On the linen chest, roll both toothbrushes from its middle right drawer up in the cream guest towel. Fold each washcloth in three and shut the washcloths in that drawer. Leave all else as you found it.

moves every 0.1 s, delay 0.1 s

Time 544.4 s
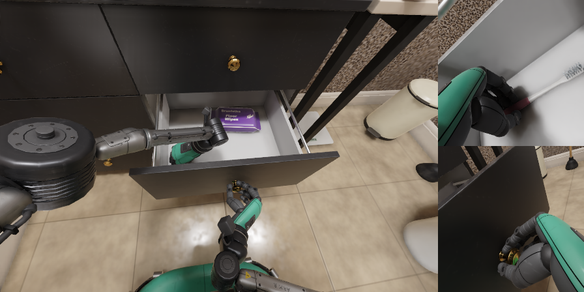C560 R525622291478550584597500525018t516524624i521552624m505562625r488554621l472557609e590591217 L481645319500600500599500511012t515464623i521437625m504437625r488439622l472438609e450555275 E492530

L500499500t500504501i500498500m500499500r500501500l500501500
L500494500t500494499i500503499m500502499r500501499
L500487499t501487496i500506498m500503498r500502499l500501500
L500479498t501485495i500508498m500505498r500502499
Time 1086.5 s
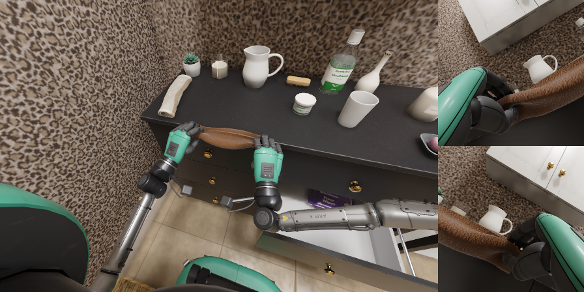C551 R526602337505544590511411544006t516541622i520563625m504562624r488559622l473560609e594560267 L482605352549544576483589459005t517458621i522438625m504438624r487441622l473439609e433601226 E518542

Rt502522489i500483494r500498500 Li499516494r500501500
Rl500499500 Lm500507497l500501500
Rm500493497 Lt501479490r500501500
Rl500499500 Li498517494m500508497
hold
Li499517494
Lr500501500
Ll500501500
R500497500 L500498500499500500500
R500494500498500501500 L500495500498500500500
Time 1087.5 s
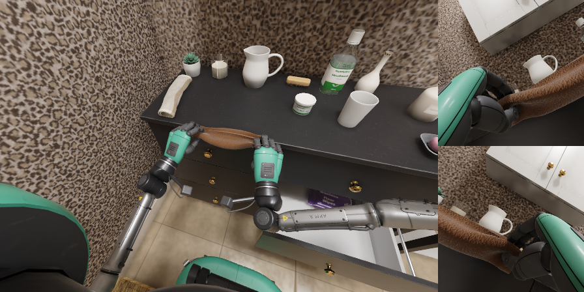C551 R526602337505544590511411544006t517541622i521562625m504562625r488557622l473559609e594560267 L482605352549544575483589458005t517457622i521438625m504438625r487443622l473441609e433601226 E518542

R501491501497500501500 L499490501497500501500
R501488501496500501500 L499487501496500502500
R501485500495500501500 L499484501495500502500
R501482500494500502500e509485500 L499482500495500502500
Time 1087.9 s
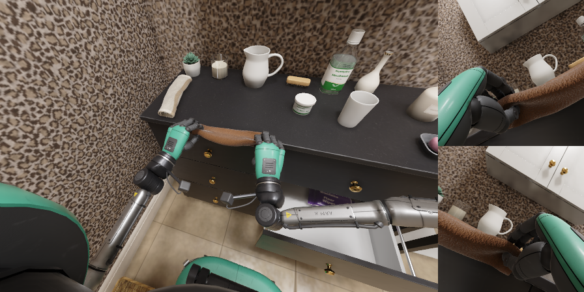C551 R526598337504548587512413548006t517541622i521562625m504562625r488557622l473559609e596558266 L481601352548549573482587454005t517457622i521438625m504438625r487443622l473442609e425599228 E518542

R501483500493500502500m500493497 L499481500495500502500
R501484500493500502500 L500483501494500502500
R500485501492501502500t502523489 L501484501492500503500
R501486502490501503500i499483494 L502485501490500504500i499517494
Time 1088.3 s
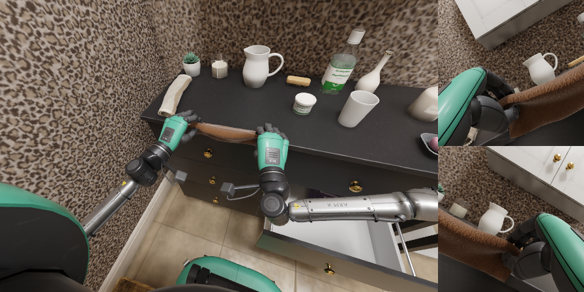C551 R527591337502557582514418556006t517541622i521562625m504562624r488557622l473559609e599552266 L481594352546557568479582446005t517458622i521438625m504438625r487443622l473442609e404590238 E518542

R501487503489501503500 L502486502489500504500e459451546
R501487503489501503500 L502487503489500504500i499517494e469452543
R501487503489500504500m501493498 L501488504489499504500t502478489e478454540
R501488504488500504500 L501488504489499504500
